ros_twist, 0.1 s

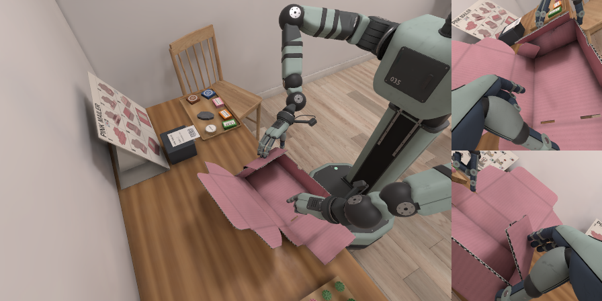R 549 -98 879, 32 32 -89, 91 16 39, 81, tips 13 -7 103, 18 91 103, 4 90 105, -10 90 103. L 592 128 886, -16 -16 -97, -59 80 -3, 61, tips 12 11 103, 13 -89 104, 5 -37 62, -8 -34 55. Base. Camera 907 317 1528, -25 -60 -76, -89 45 -6

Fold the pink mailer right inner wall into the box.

right_twist: {linear: {x: 0.001, y: 0.005, z: 0.000}, angular: {x: 0.00, y: 0.00, z: 0.00}}
right_gripper: {position: 0.081}
right_thumb: {thumb_x: 0.000, thumb_y: 0.000, thumb_z: 0.000}
right_index: {index_x: 0.000, index_y: 0.000, index_z: 0.000}
right_middle: {middle_x: 0.000, middle_y: 0.000, middle_z: 0.000}
right_ring: {ring_x: 0.000, ring_y: 0.000, ring_z: 0.000}
left_twist: {linear: {x: 0.037, y: 0.090, z: 0.036}, angular: {x: -0.30, y: 0.25, z: 0.63}}
left_gripper: {position: 0.061}
left_thumb: {thumb_x: 0.000, thumb_y: 0.000, thumb_z: 0.000}
left_index: {index_x: 0.000, index_y: 0.000, index_z: 0.000}
left_middle: {middle_x: 0.000, middle_y: 0.000, middle_z: 0.000}
left_ring: {ring_x: 0.000, ring_y: 0.000, ring_z: 0.000}
cmd_vel: {linear: {x: 0.000, y: 0.000}, angular: {z: 0.00}}
